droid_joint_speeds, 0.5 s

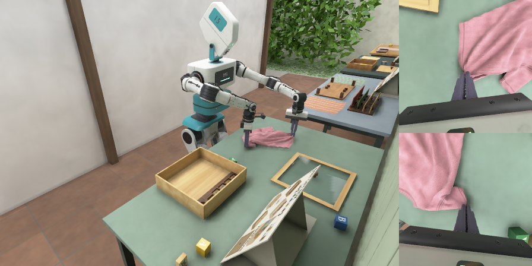R joints 99 29 -119 106 90 -65 44, 417 -123 25, 1 -2 -100, 53 -85 2, 2. L joints 71 21 -70 59 68 -92 -38, 587 181 33, -1 1 -100, -95 -30 0, 3. Torso joints 360. Base. Camera 1051 -1226 801, -60 64 -48, 74 67 -3

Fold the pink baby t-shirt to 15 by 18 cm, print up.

[0.00, 0.00, 0.00, 0.00, 0.00, 0.00, 0.00, 1.00, 0.04, -0.07, -0.01, -0.17, -0.01, 0.04, -0.20, 0.99, 0.000, 0.000, 0.000, 0.000]
